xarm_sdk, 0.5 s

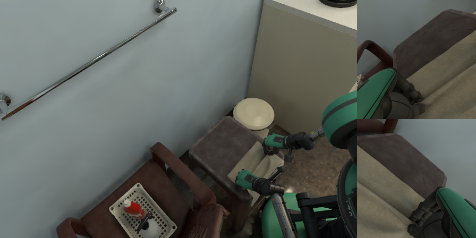R 206 -383 515, 9 1 -100, 81 -59 6, 0, tips 16 34 123, 21 47 124, 4 44 124, -13 47 122, -28 49 110. L 330 -233 516, 1 -9 -100, -73 68 -7, 0, tips 15 -37 125, 21 -49 125, 4 -46 125, -13 -47 122, -27 -49 110. Camera 495 170 1611, 12 -57 -81, -99 -4 -12
right.set_servo_cartesian([206.2, -383.3, 514.7, 176.5, -3.6, 54.2])
right.set_gripper_position(0)
right.move_thumb(15.8, 34.2, 122.9)
right.move_index(21.4, 46.8, 124.4)
right.move_middle(4.4, 44.4, 123.7)
right.move_ring(-12.6, 46.9, 121.8)
right.move_little(-28.1, 49.2, 109.5)
left.set_servo_cartesian([329.9, -233.5, 516.3, -175.9, -3.1, -133.4])
left.set_gripper_position(0)
left.move_thumb(14.6, -37.2, 124.7)
left.move_index(20.8, -48.5, 125.1)
left.move_middle(3.7, -46.4, 125.0)
left.move_ring(-13.0, -47.1, 121.8)
left.move_little(-27.3, -48.6, 109.6)

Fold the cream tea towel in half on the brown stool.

right.set_servo_cartesian([205.3, -384.9, 511.7, 174.2, -3.8, 54.4])
right.move_thumb(19.6, 68.0, 106.8)
right.move_index(17.9, 26.8, 113.1)
right.move_middle(5.2, 36.8, 119.2)
right.move_ring(-12.6, 47.0, 121.9)
right.move_little(-28.0, 49.2, 109.5)
left.set_servo_cartesian([330.2, -232.1, 512.0, -174.5, -2.5, -133.5])
left.move_thumb(20.6, -77.0, 103.1)
left.move_index(18.9, -27.0, 114.1)
left.move_middle(5.3, -36.2, 119.3)
left.move_ring(-12.9, -47.7, 121.8)
left.move_little(-27.2, -48.5, 109.6)
